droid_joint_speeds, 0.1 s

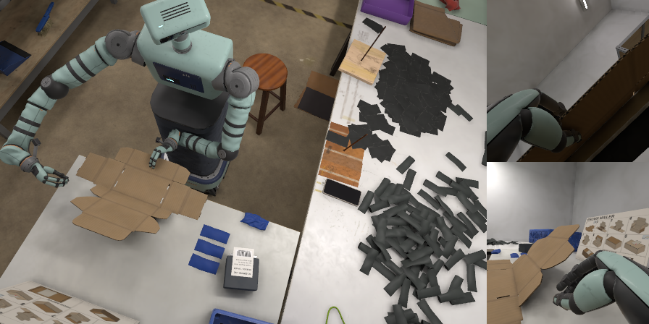R joints 60 56 -55 41 -46 92 91, 586 -300 827, -25 75 -61, 73 56 39, 4, tips 13 31 105, 18 47 106, 4 48 106. L joints 45 12 -99 88 -30 -132 153, 397 -40 756, 96 -7 -27, -26 2 -96, 0, tips 13 -32 104, 19 -42 104, 4 -43 105. Torso joints 175. Base. Camera 819 378 1992, -42 -4 -91, -30 95 10

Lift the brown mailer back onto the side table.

[-0.04, -0.26, 0.01, 0.11, 0.17, -0.52, 0.59, 0.95, 0.000, 0.000, 0.000, 0.000, 0.000, 0.000, 0.000, 0.000, 0.000, 0.00, 0.00, 0.00, 0.00, 0.00, 0.00, 0.00, 1.00, 0.000, 0.000, 0.000, 0.000, 0.000, 0.000, 0.000, 0.000, 0.000, 0.000, 0.000, 0.000, 0.00]
